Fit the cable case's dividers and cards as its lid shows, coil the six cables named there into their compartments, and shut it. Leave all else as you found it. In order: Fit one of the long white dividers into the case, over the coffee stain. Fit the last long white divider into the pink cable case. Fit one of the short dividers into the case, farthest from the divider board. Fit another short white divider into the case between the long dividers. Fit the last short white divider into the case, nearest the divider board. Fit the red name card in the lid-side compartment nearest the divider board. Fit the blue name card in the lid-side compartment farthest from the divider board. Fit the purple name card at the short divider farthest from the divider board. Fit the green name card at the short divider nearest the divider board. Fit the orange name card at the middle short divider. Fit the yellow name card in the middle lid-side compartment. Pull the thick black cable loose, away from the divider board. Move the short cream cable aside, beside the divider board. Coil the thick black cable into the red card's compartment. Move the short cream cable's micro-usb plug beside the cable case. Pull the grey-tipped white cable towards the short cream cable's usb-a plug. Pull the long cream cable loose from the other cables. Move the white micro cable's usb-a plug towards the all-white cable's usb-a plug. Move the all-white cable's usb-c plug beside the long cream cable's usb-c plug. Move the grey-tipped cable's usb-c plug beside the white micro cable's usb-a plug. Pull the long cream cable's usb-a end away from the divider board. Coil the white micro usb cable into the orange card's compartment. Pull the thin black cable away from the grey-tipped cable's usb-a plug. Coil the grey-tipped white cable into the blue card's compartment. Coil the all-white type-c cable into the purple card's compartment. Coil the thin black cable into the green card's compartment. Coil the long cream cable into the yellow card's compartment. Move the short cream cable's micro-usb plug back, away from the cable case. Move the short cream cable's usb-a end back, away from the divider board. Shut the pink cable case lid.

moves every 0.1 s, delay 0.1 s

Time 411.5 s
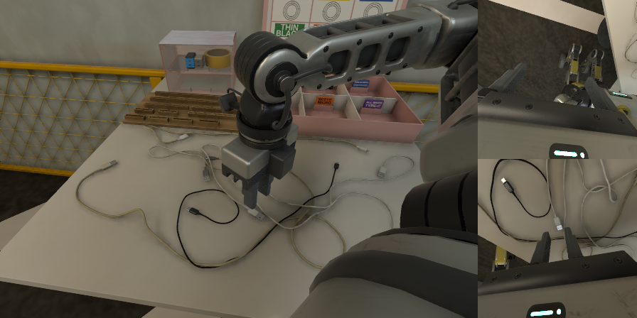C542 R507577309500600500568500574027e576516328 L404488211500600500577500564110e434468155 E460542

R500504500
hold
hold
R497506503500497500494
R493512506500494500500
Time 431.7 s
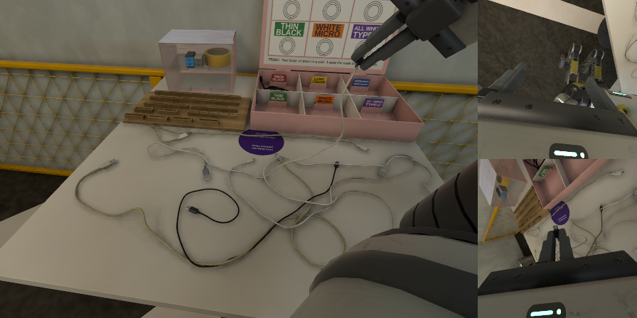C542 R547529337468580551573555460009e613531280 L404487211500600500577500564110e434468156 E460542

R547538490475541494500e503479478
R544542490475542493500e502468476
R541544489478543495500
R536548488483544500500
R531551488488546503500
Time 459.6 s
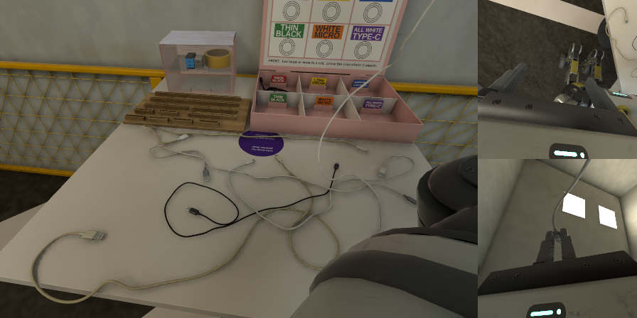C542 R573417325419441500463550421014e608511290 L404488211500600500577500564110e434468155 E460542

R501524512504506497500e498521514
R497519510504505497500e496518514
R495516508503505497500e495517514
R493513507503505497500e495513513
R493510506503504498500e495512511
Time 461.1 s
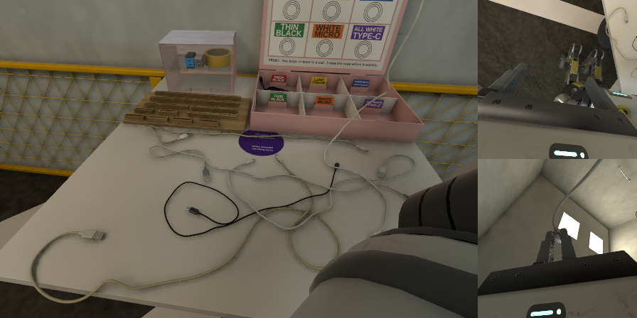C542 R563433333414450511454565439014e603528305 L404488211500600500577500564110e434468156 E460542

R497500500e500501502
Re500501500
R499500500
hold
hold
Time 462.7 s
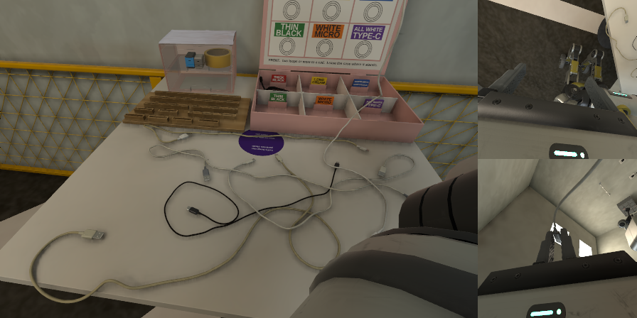C542 R551440332406468507470574440014e600527308 L404488211500600500577500564110e434468156 E460542

R440539494505492471500e479486522
R440538493504491473500e478484521
R441537491504491474500
R442536491505492475500
R442536492504491476500
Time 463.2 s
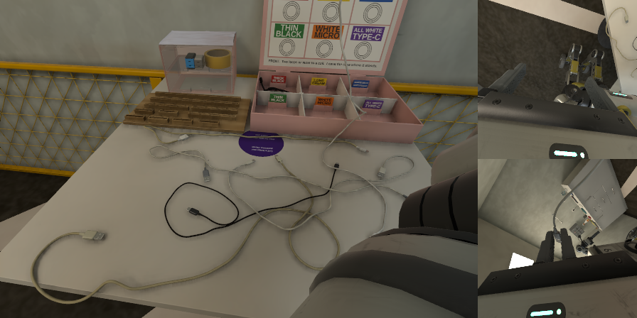C542 R520461329402518492519582446014e589520320 L404488211500600500577500564110e434468155 E460542

R443536492503491478500
R444536492503492479500
R445537491503493481500
R446538491502493483500e463489513
R448539492501494485500e464493511
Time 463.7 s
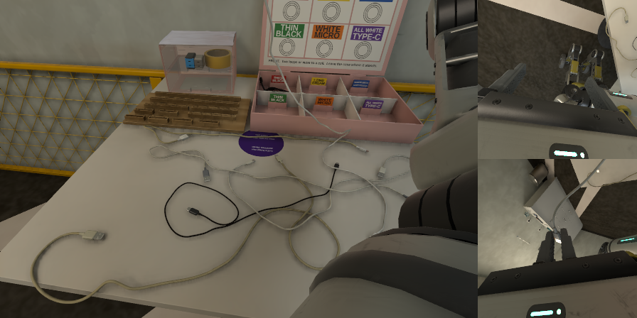C542 R489480324419556480558569458014e569512331 L404488211500600500577500564110e434468155 E460542

R449540492500495486500e461494510
R449541492499496486500e459497509
R449541492499496487500e456498507
R449541492499496488500e455499504
R450542493500497488500
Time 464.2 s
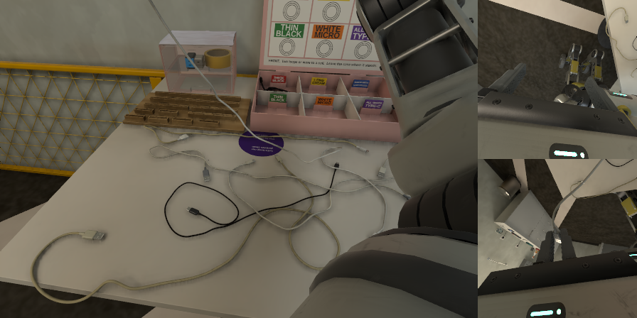C542 R462502320440575473579550464014e548509336 L404488211500600500577500564110e434468155 E460542

R450543495500499489500
R451544497500501491500
R452546500500503492500
R454547502501505493500
R454548503501506494500
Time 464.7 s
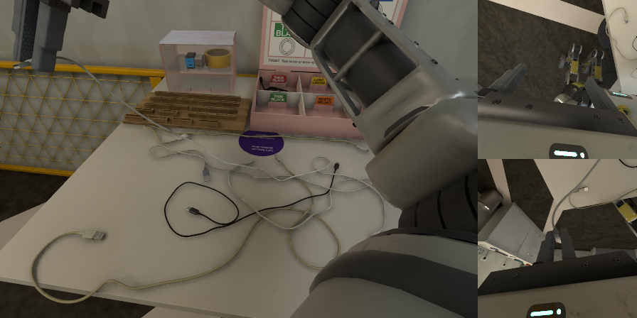C542 R435525317456585472587534465014e524511335 L404488211500600500577500564110e434468155 E460542

R455549503502507494500
R458552504503507493500
R462554506505507492500
R470558508508507491500
R479562509510507489500
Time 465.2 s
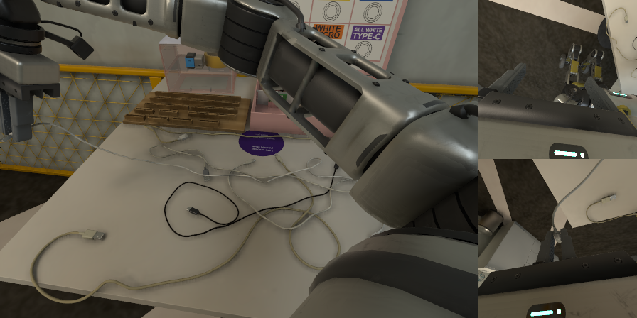C542 R413552319466592480587523457014e502518328 L404488211500600500577500564110e434468155 E460542

R487563510512507487500
R492559511513506487500
R495545509511504490500
R497530506507503493500
R499515503
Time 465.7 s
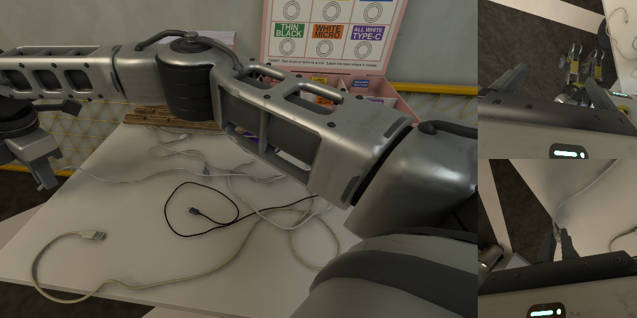C542 R406583324485599502586514451014e485527315 L404488211500600500577500564110e434468155 E460542

hold
R501500501500500500500
R500499500
hold
R500500499500498499500
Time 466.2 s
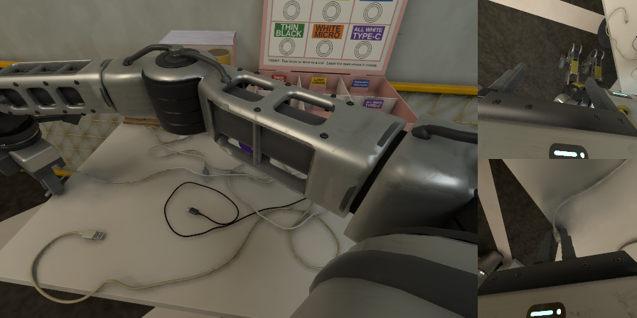C542 R405587324489599505586512451014e483529313 L404488211500600500577500564110e434468155 E460542

R502500495501485497500
R504500490501469495500
R507500486501455494500
R511500485501447493500
R516500484500443493500
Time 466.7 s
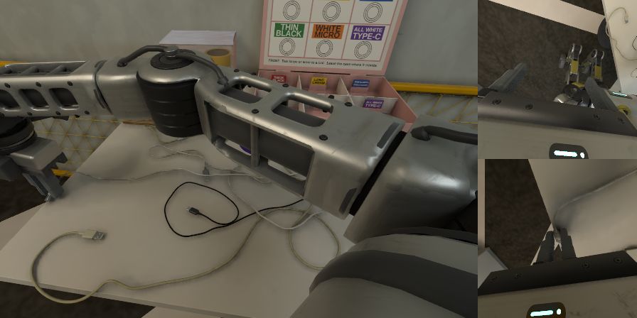C542 R407587321493600503599507488014e482528312 L404488211500600500577500564110e434468156 E460542

R521500484500442495500
R525500486500442497500
R528500489500442499500
R531500492499443499500
R533500495499443499500
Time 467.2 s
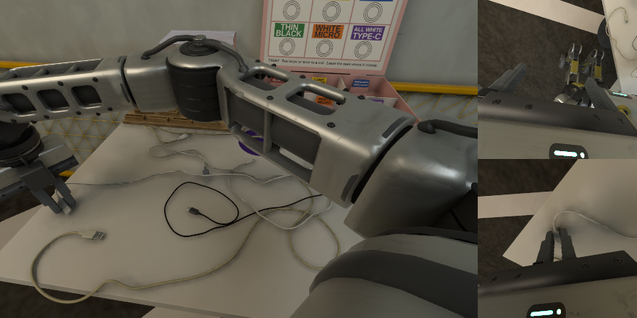C542 R418587313500600501559499581014e490527320 L404488211500600500577500564110e434468156 E460542

R534500499500442499500
R534500503500442500500
R534500508500442500500
R533500512500442499500
R530500516500442499500
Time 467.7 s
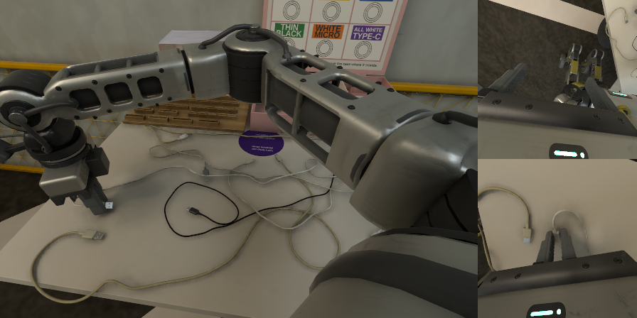C542 R436586313499600501459499591014e506527331 L404488211500600500577500564110e434468155 E460542

R526500519500442499500
R522500522500442499500
R518500523500442499500
R514501524500442500500
R510501524500442500500e512497503
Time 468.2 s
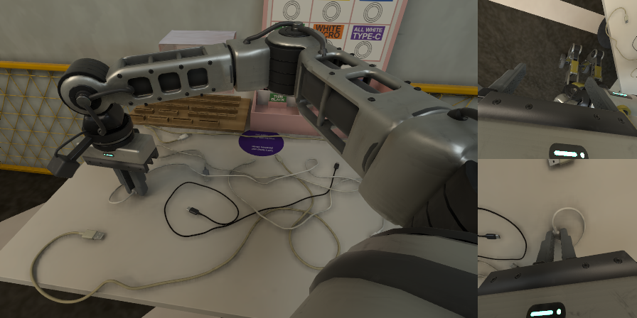C542 R449586324500600500400500509014e520528336 L404488211500600500577500564110e434468155 E460542

R505502522500442499500
R502503519500442499500
R500505515500442500500
R498506513500444500500
R496506509501454500500
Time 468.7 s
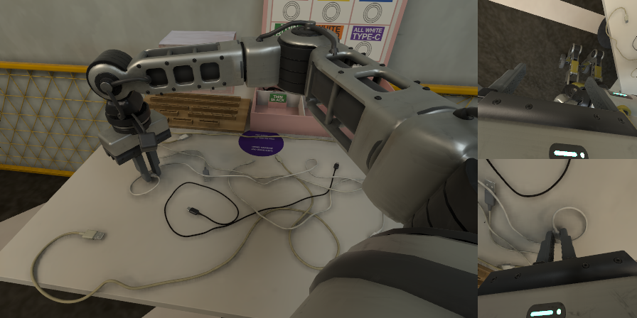C542 R452587334500600500443500418014e524528337 L404488211500600500577500564110e434468156 E460542

R496507506501467500500
R497507503500482500500
hold
R497507500500499500500
hold
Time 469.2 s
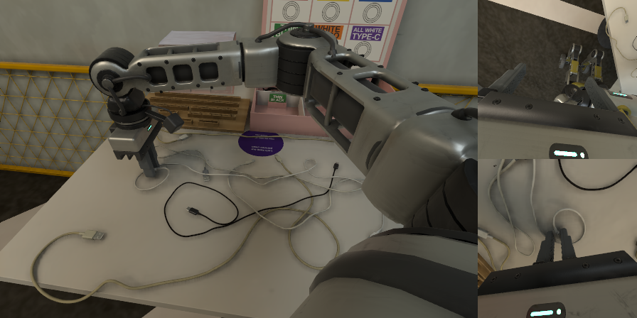C542 R452587337500600500491500400014e523528337 L404488211500600500577500564110e434468156 E460542

R497507500500500500510
R497507500500500500509
hold
hold
R499502499
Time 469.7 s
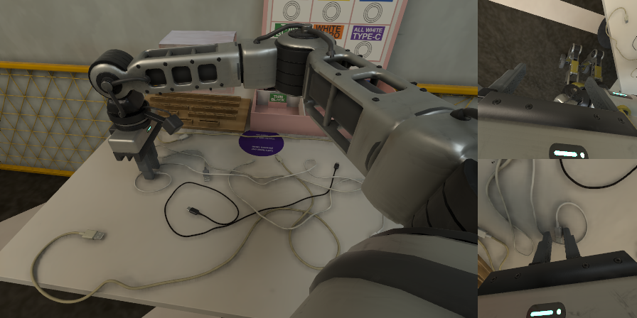C542 R451588337501600501491501400023e523529337 L404488211500600500577500564110e434468156 E460542

R499496499
R499490499499504501500
R499485499499523501500
R500484499500545500540
R499490500500556500540
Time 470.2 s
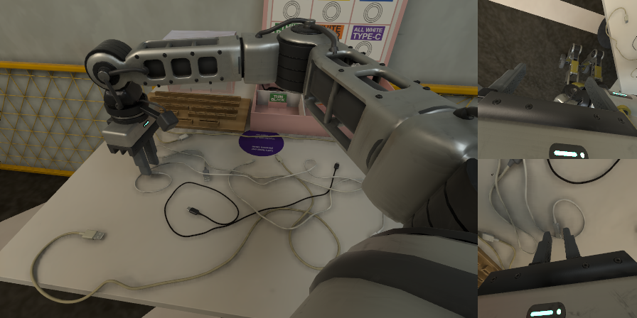C542 R451583337500600500469500405023e523527337 L404488211500600500577500564110e434468155 E460542

R499497500500558500540e498493499
R499500501500558500515
R498499501500558500500
R498499501500558500500
R498500501500558500500
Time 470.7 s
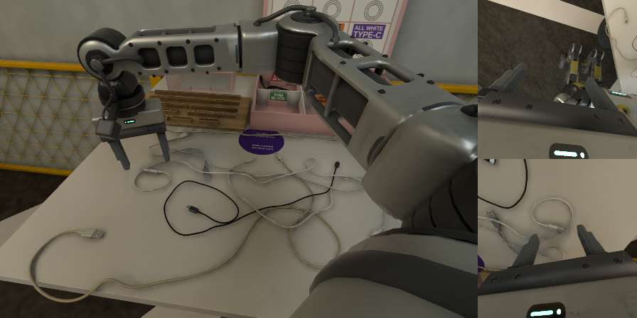C542 R450580337501600500402501480071e523523337 L404487211500600500577500564110e434468156 E460542

R499500501500558501500
R499500500500558501500
R499500501500559500500
R498500501500559500500
R498500501500558500500
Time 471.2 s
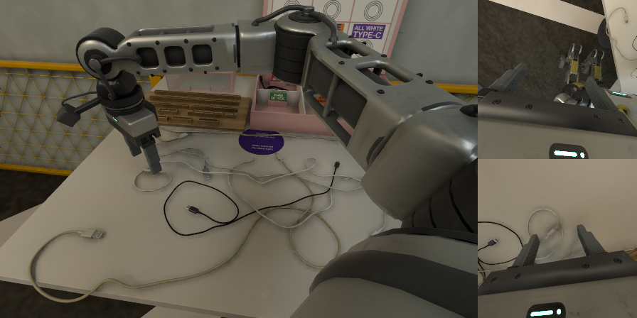C542 R450580338500600500435500576071e522523337 L404487211500600500577500564110e434468156 E460542

R498500500500558500500
R499500500500558500500
R499500500500558500500
R498500501500558500500e498494499
R498500501500558500500
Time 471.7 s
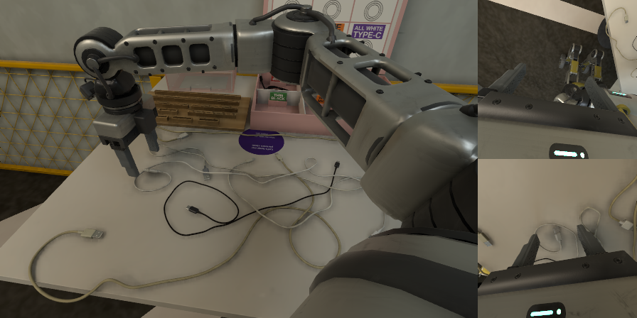C542 R449580338500600500535500594071e521523336 L404487211500600500577500564110e434468156 E460542

R498499501500558500500
R499500501500558500500
R499500501500558500500
R498500501500558500500
R498500500500558500500
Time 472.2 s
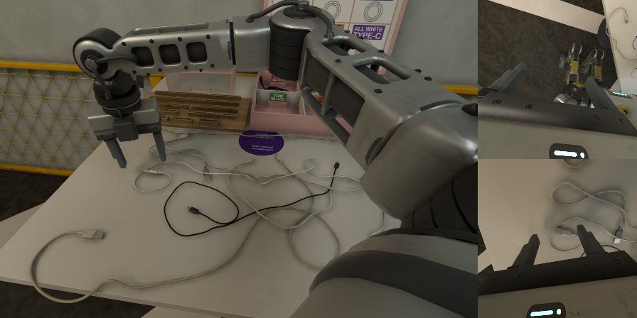C542 R448581338500600500599500515071e520522336 L404488211500600500577500564110e434468156 E460542

R498500500500559500500
R499499501500559500500
R499499501500558500500
R498500500500558500500
R498500500500554500500
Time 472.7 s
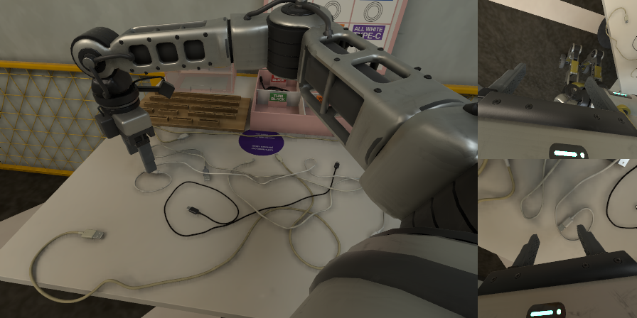C542 R447581339500600500561500421071e519521336 L404488211500600500577500564110e434468156 E460542

R499500501500534500500
R500500501500513500500
R500500500
hold
R501501499500500500479
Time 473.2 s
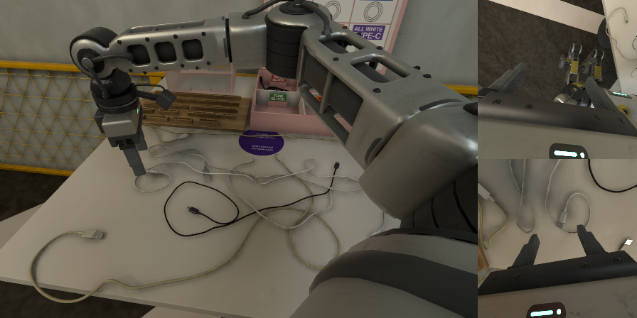C542 R447581339500600500524500403071e519520335 L404488211500600500577500564110e434468156 E460542

R506504499
R512508498
R513511498
R510513498
R505513499
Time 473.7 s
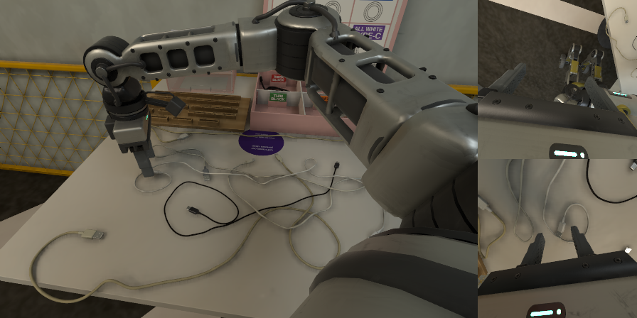C542 R451584338500600500524500403050e522521336 L404488211500600500577500564110e434468156 E460542

R502511500
R500507500
R500503500500500500460
R500500500500500500460
R500500500500500500462
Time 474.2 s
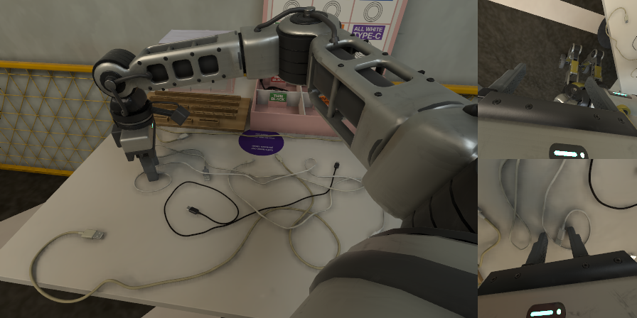C542 R452588338500600500524500403023e523523337 L404488211500600500577500564110e434468156 E460542

Re500497500
hold
hold
R497501500500498500500
R484500498501491501500
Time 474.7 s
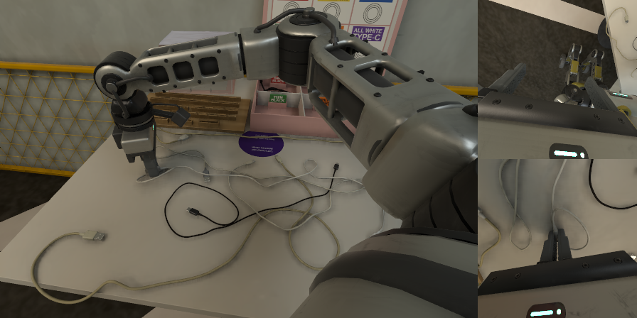C542 R452589338500600500524500403005e523524337 L404489211500600500577500564110e434468155 E460542

R467499495503484502500
R450498492504475504500
R438497490505468505500
R432496489506464505500
R432496487506463505500
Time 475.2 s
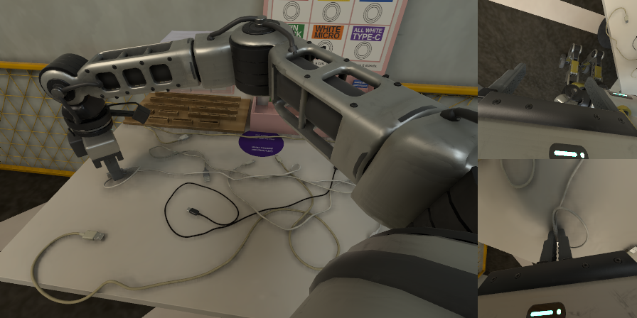C542 R429588334494600505561507421006e507525331 L404489211500600500577500564110e434468155 E460542

R443497486505458503500
R459498485504453500500
R483499484503448496500
R502499483502444493500
R514499483501442492500
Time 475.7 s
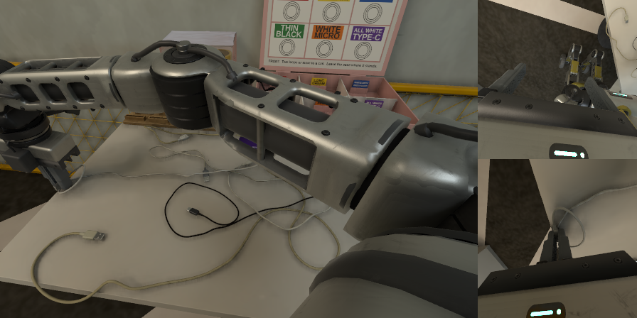C542 R409587326491600504599509494006e485528315 L404489211500600500577500564110e434468155 E460542

R520499483500442492500
R524500484500442494500
R528500486500442497500
R531500489500442499500
R534500492500442500500
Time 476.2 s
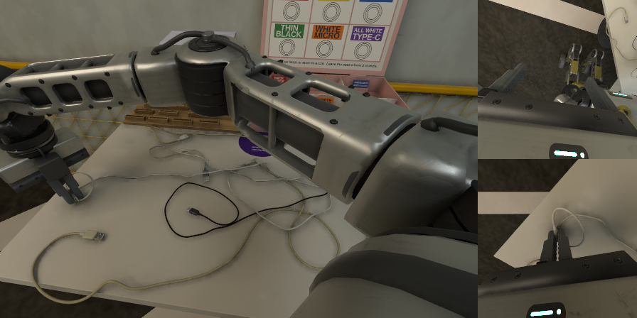C542 R420587318500600501554500584006e491527321 L404489211500600500577500564110e434468155 E460542

R535500496500442499500
R535500500500442499500
R534500504500442499500
R534500508500441500500
R532500513500441499500
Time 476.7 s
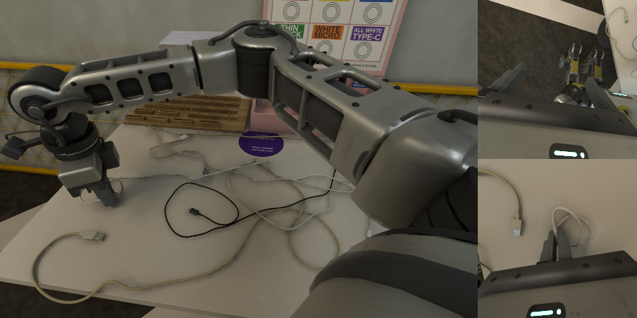C542 R439587317500600501452499588006e508526332 L404489211500600500577500564110e434468155 E460542

R529500516500442499500
R524500518500442499500e527497508
R521501520500441499500
R517501522500441499500
R513501522500441500500
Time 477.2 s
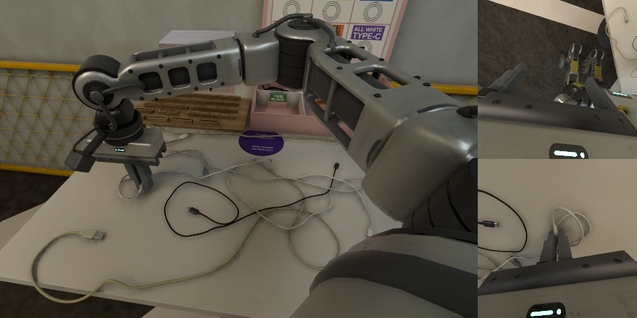C542 R452586327500600500400500500006e523525337 L404488211500600500577500564110e434468156 E460542

R509502521500442500500
R505503518500442499500
R502503515501442499500
R500503511501443500500
R499503508500453500500e501500500
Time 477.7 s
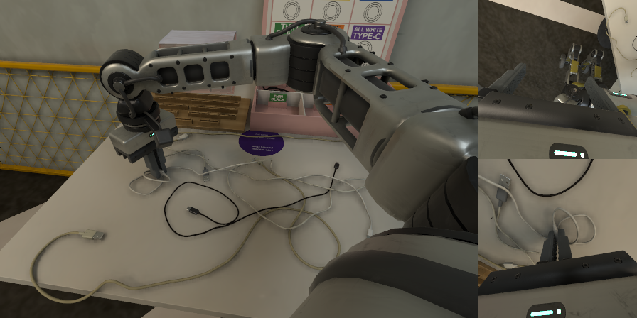C542 R456588336500600500451500413006e528527338 L404488211500600500577500564110e434468156 E460542

R499502505500467500500e500499500
R499502503500482500500e500500500
hold
hold
hold
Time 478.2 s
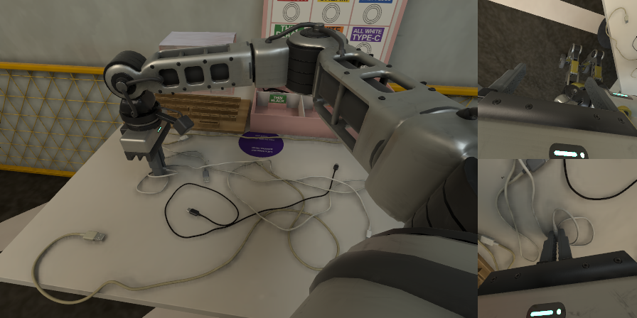C542 R455589338500600500490500400006e527528338 L404489211500600500577500564110e434469155 E460542

R500502501501500500510
R500502501501500500509
R500502500500500500500
hold
R500498500
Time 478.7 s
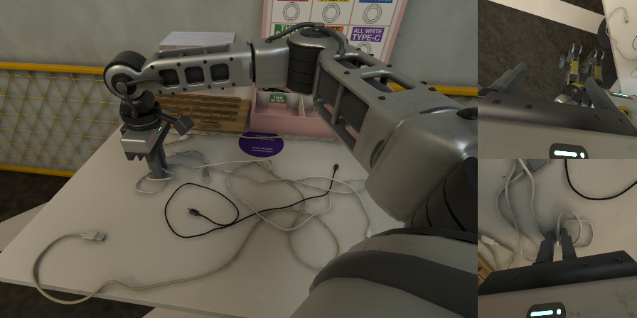C542 R455589338500600500491500400015e528528338 L404489211500600500577500564110e434469155 E460542

R500492500
R499486500500513500500
R499484499500536500500
R499488499500552500540
R499494500500557500540e498492499
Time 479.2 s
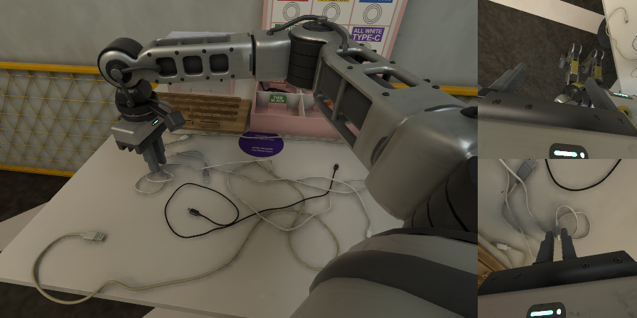C542 R455583338500600500458500409015e528526338 L404489211500600500577500564110e434469155 E460542

R499498501500558500540e498494499
R499500501500558500519
R499500501500558501500
R499500501500558501500
R499500501499558500500
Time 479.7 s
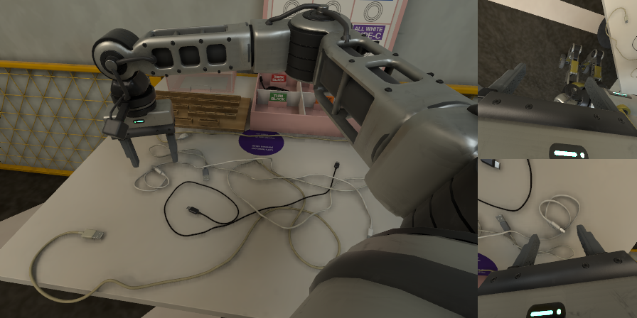C542 R455581338500600501400500491070e527523338 L404488211500600500577500564110e434468156 E460542

R498500500499559500500
R498500500500559500500
R499500501500558500500e500496500
R499500501500558500500
R498500501500558500500
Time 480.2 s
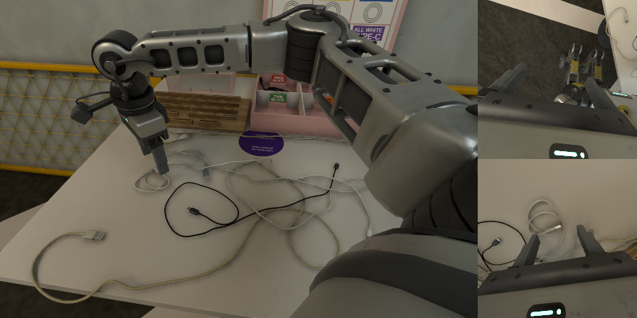C542 R454582339500600500444500583070e526524337 L404489211500600500577500564110e434469155 E460542

R498501500500558500500
R498499501500558500500
R499499501500558501500e498494499
R499499501500558500500
R499499500500558500500
